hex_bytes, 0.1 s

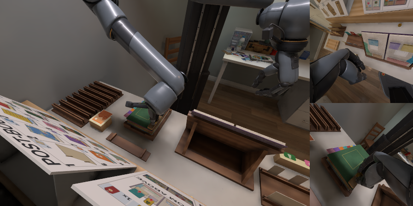R 28 431 413, 0 100 0, 15 0 99, 14, tips 17 31 124, 25 60 124, 6 62 125, -13 42 57. L 385 242 408, -13 90 43, -42 -44 79, 10, tips 17 -33 124, 25 -60 124, 6 -61 125, -14 -61 121. Base. Camera 513, 5 64 77, 100 -8 0

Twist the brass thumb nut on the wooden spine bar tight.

7FD8068027F6805A3EFF6800800800800800800800800800800800800800800800800800800E3D800800800800800800800800800800800800800800800
